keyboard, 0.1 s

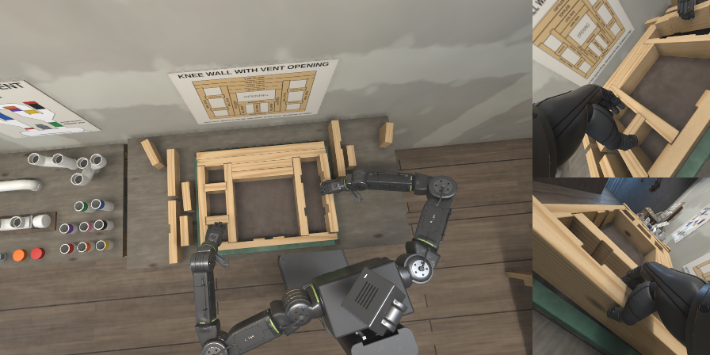R 288 1357 205, -4 100 -2, -99 -5 -11, 32, tips 13 16 104, 18 61 105, 3 61 106, -11 61 102, -22 61 91. L -192 1211 5, 1 100 0, -20 0 -98, 48, tips 13 -9 104, 18 -70 105, 3 -69 105, -10 -70 102, -23 -72 92. Base. Camera 1460, 0 98 20, 100 0 0

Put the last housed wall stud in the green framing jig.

R> f5 x15
